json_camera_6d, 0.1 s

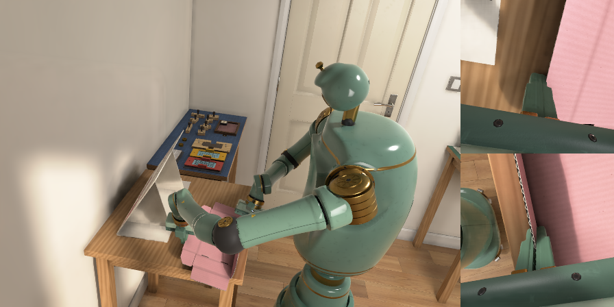R 39 306 1344, -39 92 11, -92 -38 -4, 1. L -165 310 1270, -5 74 67, 98 15 -9, 0. Base. Camera 910, 9 -88 -46
{"right": {"position": [0.039, 0.306, 1.344], "rotation": [-0.009, 0.113, -0.993, -0.923, -0.384, -0.035], "gripper": 0.001}, "left": {"position": [-0.165, 0.310, 1.270], "rotation": [0.173, -0.656, 0.735, 0.984, 0.154, -0.093], "gripper": 0.000}, "base": [0.000, 0.000, 0.000]}

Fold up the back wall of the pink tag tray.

{"right": {"position": [0.033, 0.307, 1.345], "rotation": [-0.075, 0.092, -0.993, -0.966, -0.253, 0.049], "gripper": 0.000}, "left": {"position": [-0.161, 0.309, 1.270], "rotation": [0.176, -0.658, 0.732, 0.984, 0.148, -0.103], "gripper": 0.000}, "base": [0.000, 0.000, 0.000]}
